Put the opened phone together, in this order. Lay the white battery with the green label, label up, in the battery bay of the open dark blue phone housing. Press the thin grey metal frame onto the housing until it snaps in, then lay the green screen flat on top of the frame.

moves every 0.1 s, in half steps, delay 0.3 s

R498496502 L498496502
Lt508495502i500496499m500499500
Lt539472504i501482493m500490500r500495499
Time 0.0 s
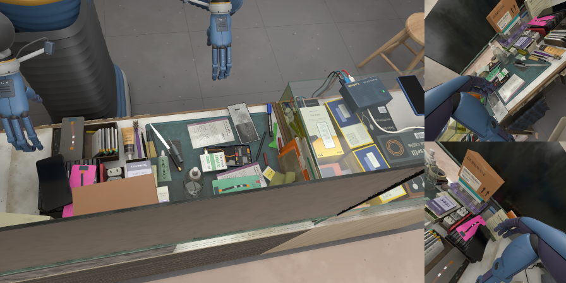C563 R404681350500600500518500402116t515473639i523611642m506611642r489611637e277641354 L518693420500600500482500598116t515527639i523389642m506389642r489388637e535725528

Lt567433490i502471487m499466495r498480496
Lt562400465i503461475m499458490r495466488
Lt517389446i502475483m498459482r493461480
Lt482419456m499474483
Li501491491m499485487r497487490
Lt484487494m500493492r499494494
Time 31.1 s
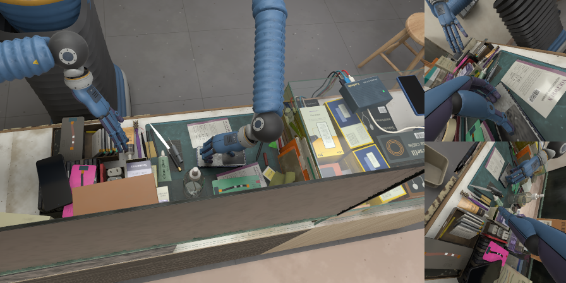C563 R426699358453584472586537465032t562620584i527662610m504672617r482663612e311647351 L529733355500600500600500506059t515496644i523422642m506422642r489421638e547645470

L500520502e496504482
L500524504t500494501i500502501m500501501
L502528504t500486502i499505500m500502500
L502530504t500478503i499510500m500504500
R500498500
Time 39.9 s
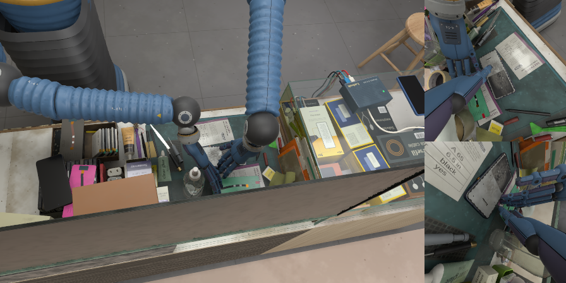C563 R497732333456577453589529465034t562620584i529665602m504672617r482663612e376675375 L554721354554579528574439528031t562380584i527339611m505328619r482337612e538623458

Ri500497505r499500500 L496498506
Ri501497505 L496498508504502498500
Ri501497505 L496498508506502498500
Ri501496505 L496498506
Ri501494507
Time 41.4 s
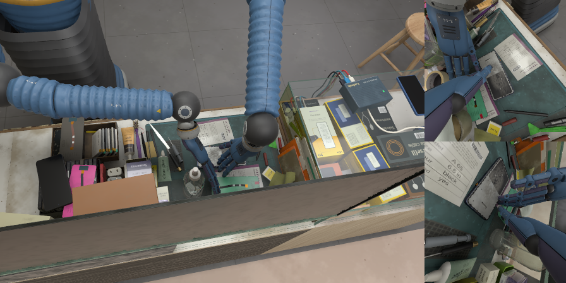C563 R496730338455578457588529461030t562620584i528657616m504672617r481663612e375675374 L554721355554579530574439527031t562380584i527339611m506328617r482337612e538622457

R502504494
R502498488 Lm500501502
R502496486i501504495 Lm500502503
R502498488500502502500i500504494 Lm500502502
Ri501504494 L498500504
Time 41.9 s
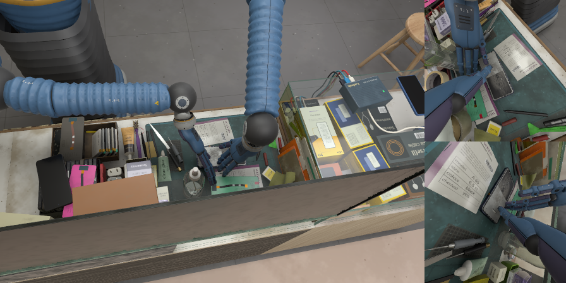C563 R493732345455579457588529461030t562620584i526657616m504672617r482663612e373676372 L554721355555578530574438526031t562380584i527339611m506328617r482337612e538622457

Ri501504494 Lm499501502
Ri501504493
Ri501504493
Ri501505492 Lm500500499
R498496502i502506490 L502498504500500496500m499501500
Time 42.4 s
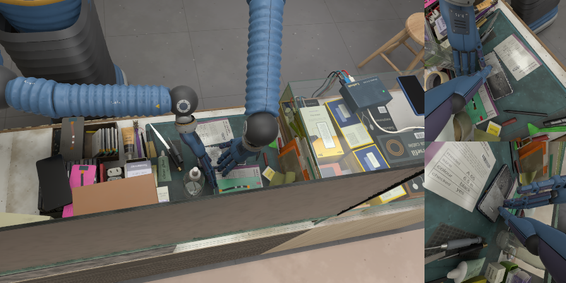C563 R494732342455578458587529461030t562620584i526658615m504672617r482663612e374676373 L554721355554579530574439526031t562380584i527339611m505328618r482337612e538622457

R498490506506502500500i502506489 L516486506488500496500m499499499
R496486508510506500500i502507489 L536476508476500498500m499502501
R494484510510508500500i500502496 L560476503470500500500m500501501
R492486510510508500500i499497505 L578488497470502500500m500500499
R490490506510508500500i499496506 L586500489472502500500m500499499
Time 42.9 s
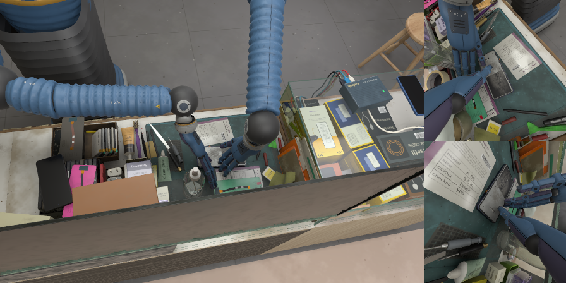C563 R494732343454579459587530461033t562620584i528664608m504673617r482663612e374676373 L555721355555579527574439529031t562380584i527339611m504328618r482337612e539623460

R490492504510506500500i499495507 L586508487472500500500
R492492506510506498500 L584516485472500500500
R492492508510508498500 L578522485472502500500
R494492506510508500500 L562534485470502500500
R496494504508506500500 L544538488470502500500
